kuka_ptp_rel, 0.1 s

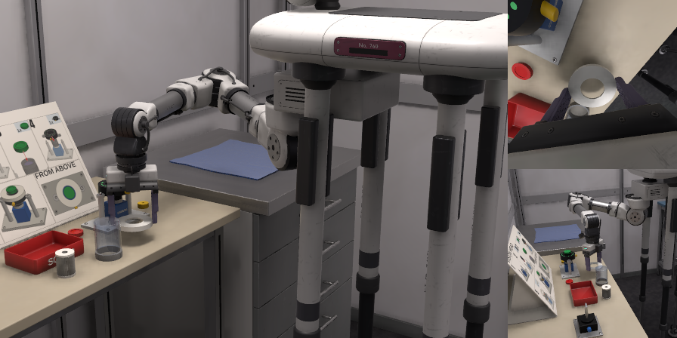R joints 32 101 -86 130 -79 85 -34, 542 205 53, 0 1 -100, -75 -67 0, 82. Torso joints 594. Base. Camera -526 1405 644, 51 -81 -29, -85 -53 0

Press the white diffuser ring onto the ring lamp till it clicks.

PTP_REL {A1 1.17, A2 1.02, A3 2.58, A4 -1.62, A5 2.41, A6 1.79, A7 -2.15}
GRIP(70.3)
